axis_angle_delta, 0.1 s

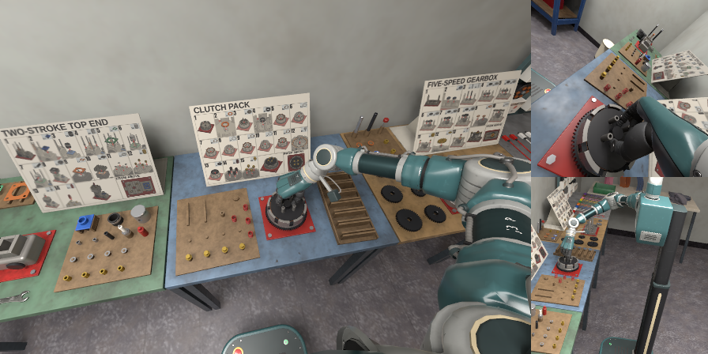R 483 -161 879, 3 0 -100, 1 100 0, 13, tips 15 28 124, 15 67 125, 7 45 63, -10 43 56, -22 42 51. Base. Head -11 53. Camera 127 -19 1528, 59 -11 -80, -19 -98 0

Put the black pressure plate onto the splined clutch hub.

position: 0.0 0.0 0.6; gripper: 1.5; thumb: 0.0 -0.2 0.0; index: 0.0 0.2 0.0; middle: 0.0 0.0 0.0; ring: 0.0 0.0 0.0; little: 0.1 -0.1 0.0
base: 0.0 0.0 0.0
